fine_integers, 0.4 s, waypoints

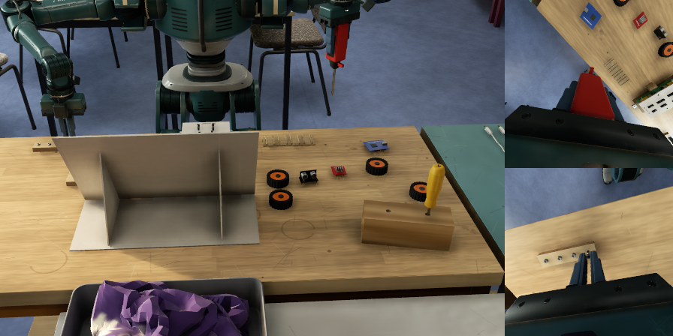R 357 -374 43, 0 0 -100, -2 100 0, 8. L 275 376 264, 0 0 -100, 58 -81 0, 42. Base. Camera 1806 93 844, -84 3 -54, 3 100 0
35695,-37385,4261,-371,31375,-5,808,27511,37643,26364,29888,9639,-50,4184,0,0,0

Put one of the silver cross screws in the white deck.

38188,-31121,10140,-368,31366,3,561,27485,37641,26459,29889,9639,-45,3184,-9,16,-1
